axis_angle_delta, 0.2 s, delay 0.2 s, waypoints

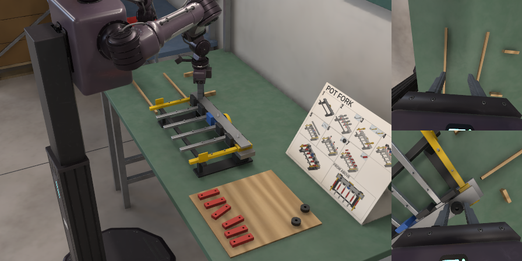R 475 54 109, 0 0 -100, 58 81 0, 35. L 396 370 149, 0 0 -100, 100 -9 0, 54. Base. Camera -396 -1476 1084, 40 73 -55, 87 -50 -3

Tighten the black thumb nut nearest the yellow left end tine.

right position: 0.0 0.0 0.1; rotation: 0.04 -0.05 -1.00 0.7; gripper: 0.0
left position: 0.0 0.0 0.0; rotation: -0.03 -0.03 -1.00 0.4
base: 0.0 0.0 0.0
